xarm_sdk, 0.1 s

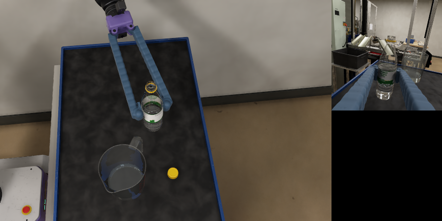R 852 -45 1058, 25 -93 -25, -97 -26 -1, 58. Camera 820 -535 1897, 8 49 -87, 99 -12 2
arm.set_servo_cartesian([852.3, -44.8, 1057.7, -178.5, -75.2, -76.7])
arm.set_gripper_position(261)

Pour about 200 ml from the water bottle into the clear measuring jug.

arm.set_servo_cartesian([851.2, -44.3, 1049.0, -179.1, -74.9, -75.4])
arm.set_gripper_position(221)
